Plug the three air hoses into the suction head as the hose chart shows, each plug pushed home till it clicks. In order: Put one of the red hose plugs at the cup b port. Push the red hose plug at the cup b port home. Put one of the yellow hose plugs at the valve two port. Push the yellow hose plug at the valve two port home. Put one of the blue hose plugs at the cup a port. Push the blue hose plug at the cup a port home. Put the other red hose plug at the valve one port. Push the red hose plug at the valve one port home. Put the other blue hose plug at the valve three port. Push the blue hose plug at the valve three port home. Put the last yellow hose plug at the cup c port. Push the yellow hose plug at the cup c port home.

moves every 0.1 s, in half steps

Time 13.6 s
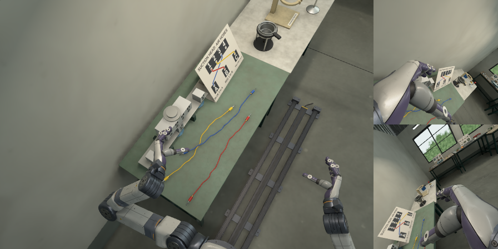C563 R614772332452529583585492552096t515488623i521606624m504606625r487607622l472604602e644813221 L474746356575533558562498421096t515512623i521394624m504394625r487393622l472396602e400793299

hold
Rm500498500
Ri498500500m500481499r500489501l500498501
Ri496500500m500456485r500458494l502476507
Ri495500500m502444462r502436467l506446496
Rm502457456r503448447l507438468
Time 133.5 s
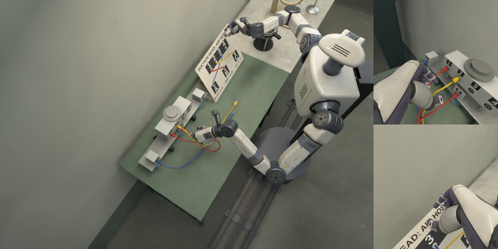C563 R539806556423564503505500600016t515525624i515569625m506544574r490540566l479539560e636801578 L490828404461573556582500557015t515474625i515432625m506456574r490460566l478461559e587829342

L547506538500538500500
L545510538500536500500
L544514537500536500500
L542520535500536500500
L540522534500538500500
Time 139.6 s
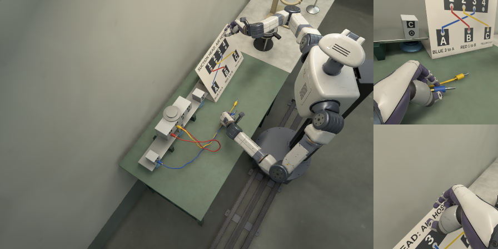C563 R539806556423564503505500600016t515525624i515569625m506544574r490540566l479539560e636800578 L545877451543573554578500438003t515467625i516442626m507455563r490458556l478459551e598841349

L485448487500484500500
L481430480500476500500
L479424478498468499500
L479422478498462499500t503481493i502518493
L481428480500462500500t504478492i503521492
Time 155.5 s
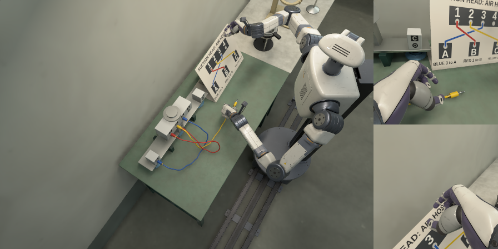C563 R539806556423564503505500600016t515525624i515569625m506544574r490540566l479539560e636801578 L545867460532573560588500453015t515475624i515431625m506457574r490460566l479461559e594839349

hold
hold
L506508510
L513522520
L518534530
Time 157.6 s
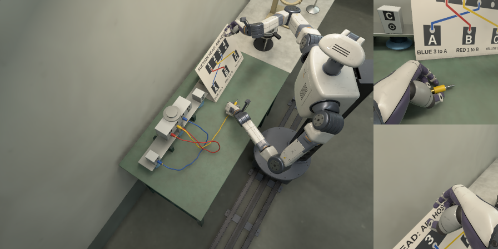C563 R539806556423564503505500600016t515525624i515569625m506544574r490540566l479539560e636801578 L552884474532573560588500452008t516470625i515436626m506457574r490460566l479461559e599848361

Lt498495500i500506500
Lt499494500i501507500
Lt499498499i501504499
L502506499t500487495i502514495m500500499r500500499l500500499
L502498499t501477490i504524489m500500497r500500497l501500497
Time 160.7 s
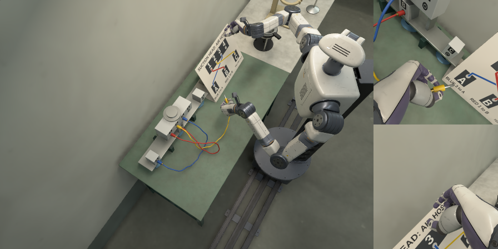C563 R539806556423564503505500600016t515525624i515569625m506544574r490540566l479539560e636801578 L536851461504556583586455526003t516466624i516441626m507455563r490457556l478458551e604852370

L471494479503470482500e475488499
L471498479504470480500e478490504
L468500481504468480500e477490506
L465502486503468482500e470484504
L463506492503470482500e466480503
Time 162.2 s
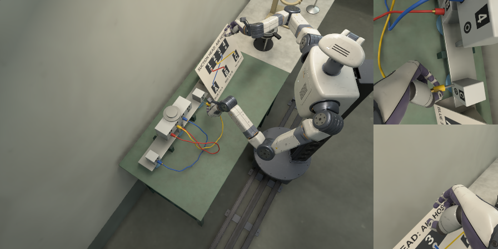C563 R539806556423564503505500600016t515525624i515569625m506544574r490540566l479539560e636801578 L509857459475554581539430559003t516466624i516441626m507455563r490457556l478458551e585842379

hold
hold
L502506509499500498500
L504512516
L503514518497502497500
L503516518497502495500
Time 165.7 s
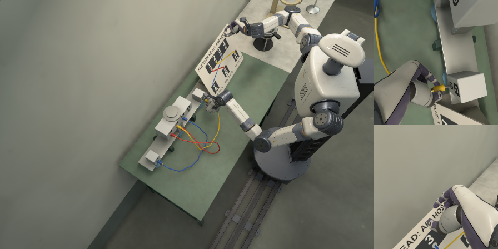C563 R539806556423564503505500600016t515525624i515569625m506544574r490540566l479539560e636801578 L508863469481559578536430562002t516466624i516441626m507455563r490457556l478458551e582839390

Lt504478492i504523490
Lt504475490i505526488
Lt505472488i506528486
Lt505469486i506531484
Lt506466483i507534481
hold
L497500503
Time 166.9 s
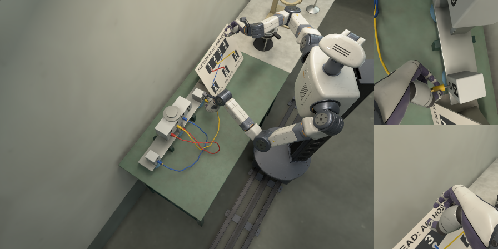C563 R539806556423564503505500600016t515525624i515569625m506544574r490540566l479539560e636801578 L507863469481559578536430562001t516465624i516441625m507455563r490457556l478458551e581839391

L489498509
L492498506
L495498505
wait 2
Lt503482494i503519493
L499498502t501500500i500501500
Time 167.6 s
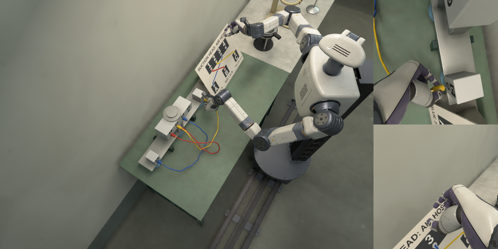C563 R539806556423564503505500600016t515525624i515569625m506544574r490540566l479539560e636801578 L506863470481559578535430562002t516465624i516441626m507455563r490457556l478458551e581838392

Lt500502500i500498500
L499500502t500504500i500497500
L507504496505498505500t500506500i500495499m500500502r500501502l500501501e509508484
L518506488507494510500t500506500i500495499m500503504r500502506l500502505
L523506484509492511500t499504500m500501507r500501504l500501504
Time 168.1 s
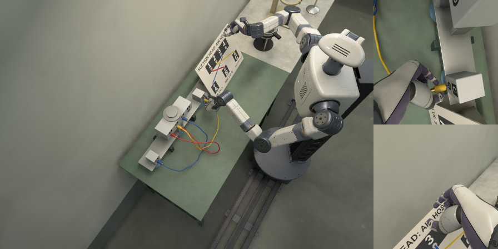C563 R539806556423564503505500600016t515525624i515569625m506544574r490540566l479539560e636800578 L508863469477556579537430561010t516471624i515435625m507456564r490458558l478459552e583840388

L523506486507494510500t499501500i499499500m500500504r500503504l501502504
L514502494504496507500m499500506r500501505l501501504
Lm499500505l501501504
Li500501500
Lr500500502
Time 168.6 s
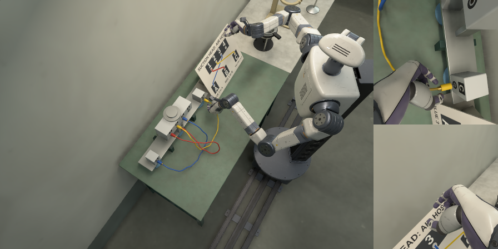C563 R539806556423564503505500600016t515525624i515569625m506544574r490540566l479539560e636801578 L511864468471552580539430559012t515472624i515433625m506457573r490460565l479461558e588844385

L500500500t500496500i501505500m500499502l500500501
Lr500500501
L498500501i500505500
Lt500497500i500505500
Lt500497500i500505500
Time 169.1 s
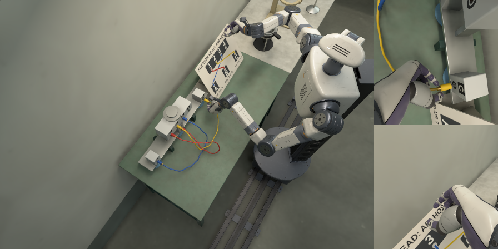C563 R539806556423564503505500600016t515525624i515569625m506544574r490540566l479539560e636801578 L510864468471552580539429559005t515468624i515439626m506456575r490460566l479461559e588844385

Lt500497500i501505500
Lt500497500i501505500
Lt500497501i500501500
Lt500496500
Lt500496499i501507498m500500499
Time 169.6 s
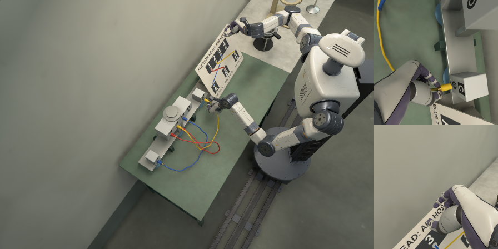C563 R539806556423564503505500600016t515525624i515569625m506544574r490540566l479539560e636801578 L510864468471552580539429559000t515464625i516442626m506456575r490460566l479461559e588844385

Lt501487495i503517494m500500497r500499498l500499498
Lt502479491i504525489r500500497l501500497
Lt501486495i503517494m500500497
L495496505t501490496i502513495m500500497r500500497l501500497
L491494510t500487495i501516494m500500497r500500497
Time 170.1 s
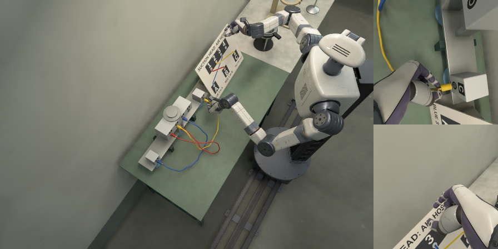C563 R539806556423564503505500600016t515525624i515569625m506544574r490540566l479539560e636801578 L510864468471552580538429560000t515464624i517444626m506456570r490460562l479461556e588844386

L488494513t501484494i502518492m500500497l500500498
L483494516t502481493i503521491m500500497r500500497l500500498
L480492519t503479492i505523490m500500497l500500498
L477490523t504477491i505525489m500500497r500499497l500499498
L477492523t503476490i505527487m500500497l500499498
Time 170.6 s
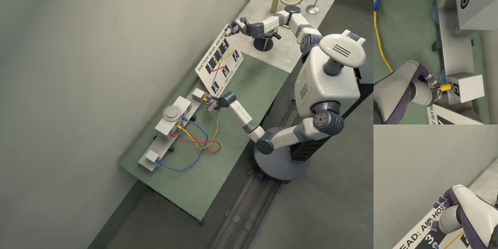C563 R539806556423564503505500600016t515525624i515569625m506544574r490540566l479539560e636801578 L508863470472553580538430560000t514462624i516444626m506456566r491459558l479460553e586842388

L480492519503502503500m500500497
L482492518r499499498l500499499
L485492517
L491498510
L499502502
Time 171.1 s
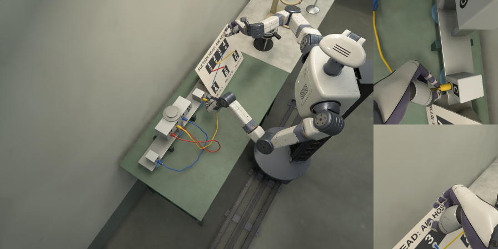C563 R539806556423564503505500600016t515525624i515569625m506544574r490540566l479539560e636801578 L508864469472552580538429559000t514462624i516444626m506456563r490458556l478459551e586842388

L502502499m500499499r500498499l500499499
L507502498
hold
hold
L505500497
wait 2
Lt501484494i503518492m500500502r500501502l500501501
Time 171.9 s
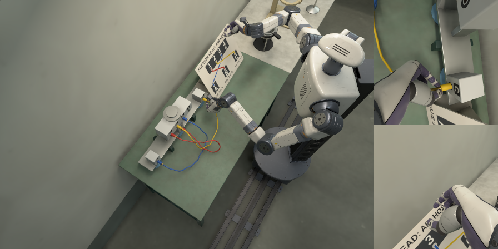C563 R538806556423564503505500600016t515525624i515569625m506544574r490540566l479539560e636801578 L508864469471551581539429559000t515463624i516445626m506455563r490457556l478458550e587843387

L502500499t500500499i500501498m500501506r500502506l501502505
Lt500510500i499489499m500503508r500504507l501502508
Lt500512501i499487500m500501508r500502508l501501505
Lt500512500i499486500
Lt500505500i500494500m500500502l500500502
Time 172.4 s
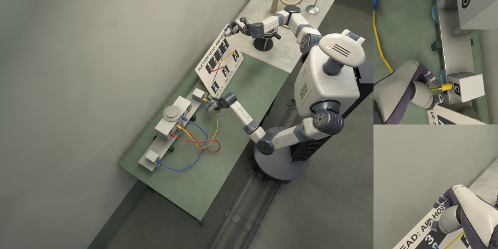C563 R539806556423564503505500600016t515525624i515569625m506544574r490540566l479539560e636801578 L508864469471551581539429559014t515474624i515432625m506456572r490460565l479460557e587843387

L501500498i500499500m500500502
L507490483r500500501
L514478466l500501501e501502467
L522464452
L528452444
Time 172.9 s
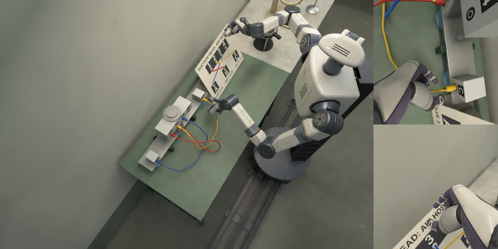C563 R539806556423564503505500600016t515525624i515569625m506544574r490540566l479539560e636801578 L511859463471551581539429559016t515475624i515431625m506457574r490460566l478461559e588844381

L542440447
L552430455e501494452
L559426467e492488460
L562428480e493490481
L556436493e487490494
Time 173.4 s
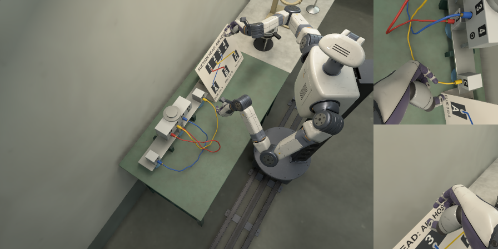C563 R539806556423564503505500600016t515525624i515569625m506544574r490540566l479539560e636801578 L526841451471551581539429559016t515475624i515431625m506457574r490460566l478461560e588843371

L548444499e482486497
L539454501e484488504
L531464500e490492507
L519480499
hold
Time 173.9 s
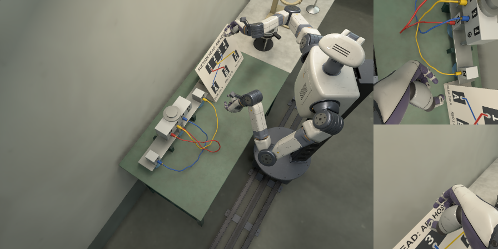C563 R539806556423564503505500600016t515525624i515569625m506544574r490540566l479539560e636801578 L535830451471551581539429559016t515475624i515431625m506457574r490460566l478461560e585841371

hold
L499500502
hold
hold
hold
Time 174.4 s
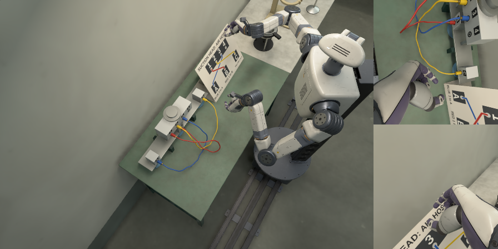C563 R539806556423564503505500600016t515525624i515569625m506544574r490540566l479539560e636801578 L536830451472551581539429559016t515475624i515431625m506457574r490460566l478461560e585841371

hold
hold
hold
hold
hold
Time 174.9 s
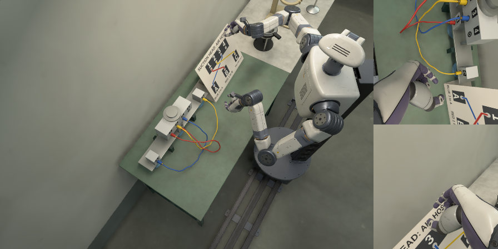C563 R539806556423564503505500600016t515525624i515569625m506544574r490540566l479539560e636801578 L535830451472551581539429559016t515475624i515431625m506457574r490460566l478461560e585841371

done
